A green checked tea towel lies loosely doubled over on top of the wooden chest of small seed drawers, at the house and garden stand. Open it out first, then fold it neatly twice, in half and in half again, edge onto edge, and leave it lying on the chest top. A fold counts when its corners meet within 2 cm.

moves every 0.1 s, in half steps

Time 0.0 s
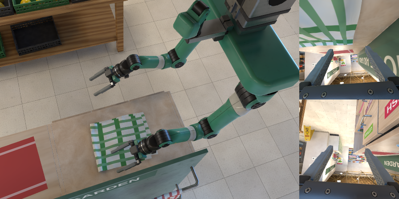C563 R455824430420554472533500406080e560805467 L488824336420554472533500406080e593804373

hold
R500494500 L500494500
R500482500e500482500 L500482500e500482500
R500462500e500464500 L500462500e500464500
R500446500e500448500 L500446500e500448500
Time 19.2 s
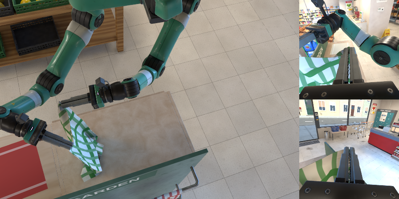C563 R454736326593511466465500406002e424751394 L439739366404514478478499597003e526761424

R422380470494524485500 L423382469493500522500
R428376472494522488500 L429380471494500521500
R435370476494518488500 L438374475495500519500
R443366479495516491500 L444372477496500515500
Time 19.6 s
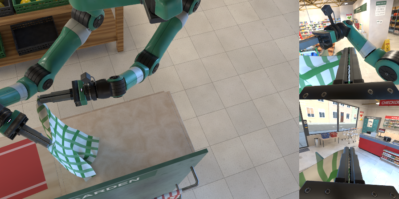C563 R441715321589503454454500411002e416740393 L427719361402502479479500598003e518746419

R451368482496512492500 L452372481496500512500
R459376484496510495500 L459378484498500509500
R469400488 L470402487
R480428493 L479430491
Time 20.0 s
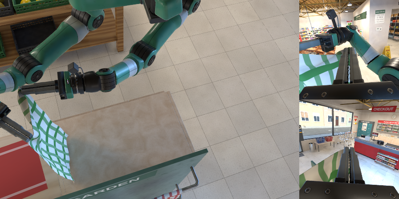C563 R434694319586499449449500414002e412722392 L419699358402496479479500598003e513726416

R488460496 L489462494
hold
R498494499
L500498500
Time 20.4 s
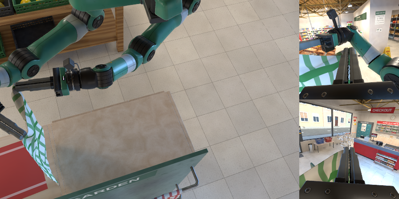C563 R432689318586499448448500414002e411716392 L418694358402496479479499598003e512720416

hold
hold
hold
hold
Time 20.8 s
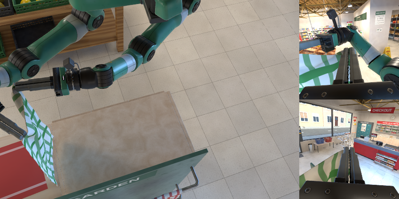C563 R432689318586499448448500414002e411716392 L418694358402495479479500598003e512720416

hold
hold
hold
hold
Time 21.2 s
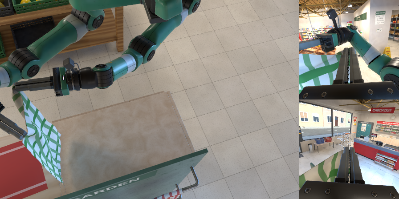C563 R432689318586499448448500414002e411716392 L418694358402495479479500598003e512720416

hold
hold
hold
hold
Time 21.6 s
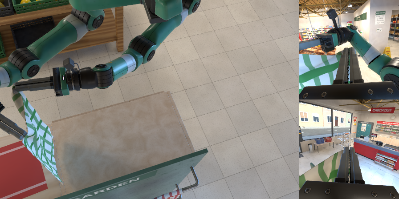C563 R432689318586499448448500414002e411716392 L418694358402496479479500598003e512720416

hold
hold
hold
hold
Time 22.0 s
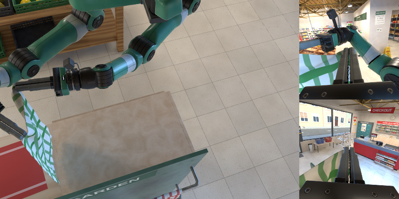C563 R432689318586499448448500414002e411716392 L418694358402496479479500598003e512720416

hold
hold
hold
hold
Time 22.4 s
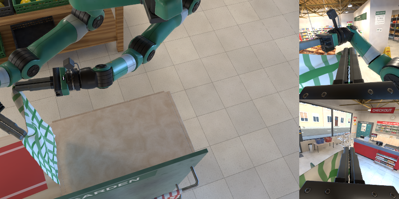C563 R432689318586499448448500414002e411716392 L418694358402496479479500598003e512720416

R513510503 L516506505499500502500
R530522508 L536514512
R558544519502498501500 L565536524498498499500
R581560532502494501500 L583554536500498497500
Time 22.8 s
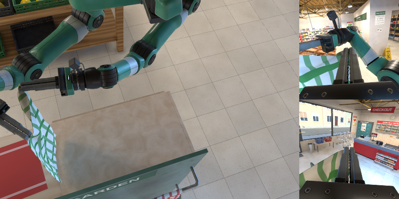C563 R436692319586499448448500414002e413724392 L423696359403495478478500598003e514729416

R598574540502488504500 L597572542501496496500
R604580542504484505500 L601580542502496491500
R606584543505478509500 L603584544503494490500
R606588543506476512500 L603586544503494487500
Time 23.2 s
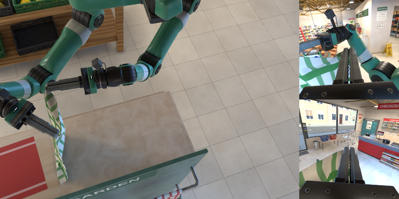C563 R453705326589503455455500411002e420743392 L439708366403499475475500597003e522750419

R604590542506472515500 L602588541504492485500
R604590542506470515500 L600588541505492484500
R602592541505470516500 L598590540506492482500
R600594541504470518500 L598592540507492480500
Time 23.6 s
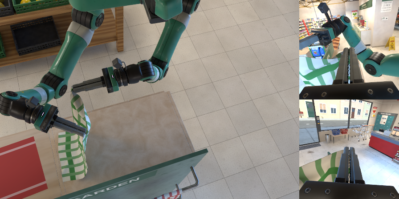C563 R470720332595511470470500405002e430752391 L456723373405508470470500595003e532765425

R598594540505470519500 L596594539507492480500
R598594540505470519500 L596596539507492480500
R596596539503472520500 L594596539507494480500
R596596539501476518500 L594596539507496480500
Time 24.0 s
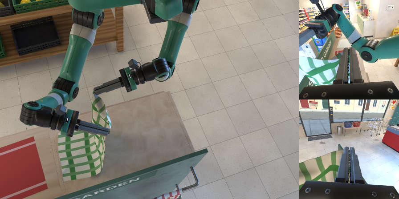C563 R487736339597522487486500401002e440759391 L472739379408519466465500594003e541775432

R594598539501478518500 L591596539507496480500
R592598538503482520500 L590598537507498480500
R592600538501482521500 L588600537509498479500
R590600537501484521500 L587600534509500479500
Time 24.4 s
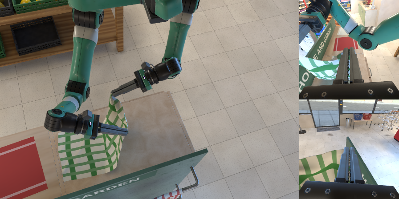C563 R503752345594533498498500400002e450766394 L487755385411531465463500593003e550783442

R590602537500486523500 L586600536510500477500
R589602535499486524500 L586600536508500476500
R587602534498486526500 L584600535509500475500
R587602534498486526500 L583602533509498475500
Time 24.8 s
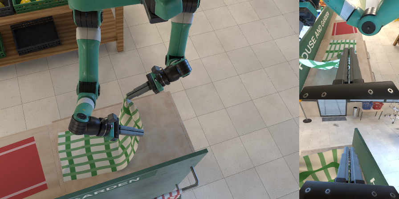C563 R518770351589545506506500400002e460771399 L502771391416543466463501593003e556788452

R584604535498488526500 L583602533512498474500
R584604535496488525500 L582604535512498474500
R583604536496490525500 L581604532512500474500
R583604533496490525500 L580604531509500475500
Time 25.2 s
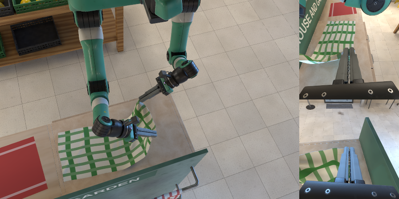C563 R532787357581558511514500401002e470774403 L516789397424557469462500593003e558790462

R582606535496490525500 L578604532508500476500
R581606532496490525500 L578604532510498477500
R580606534495490524500 L578604532509498479500
R578606532494490521500 L578604532509498482500
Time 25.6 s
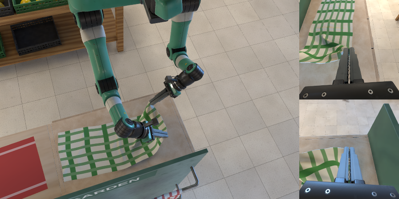C563 R546805363571569515520501402002e478775406 L529806402432567472462500592003e558792470

R577606531494492518500 L578606532507498485500
R575606530495492516500 L575604530505498486500
R569598528496494515500 L569596528503498490500
R562586525497496510500 L559584525503498492500
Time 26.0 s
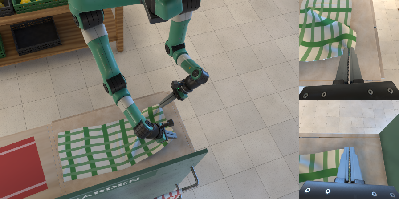C563 R559823368563576517525500403002e487772408 L542823407437573473461500592003e557792476

R545564517497498508500 L545564520502498494500
R530542510 L530544513
R516522505
L507510500
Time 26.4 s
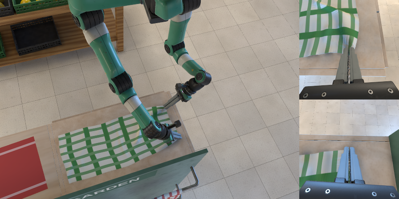C563 R565832370560578516526500403002e492768407 L548832410439575473460500592003e556792477

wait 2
L500500500
hold
R500500500500498500500
hold
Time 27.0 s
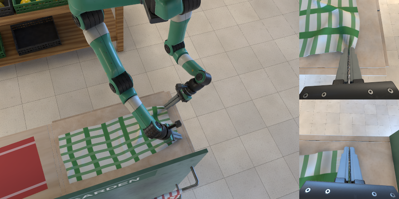C563 R565832371560578516526500403002e493768407 L548832410439575473460500592003e556792477

R500502500 L500502500
R500510500 L500506500
R500512500500500500510 L500508500500500500506
R501510498500500500507 L500506503
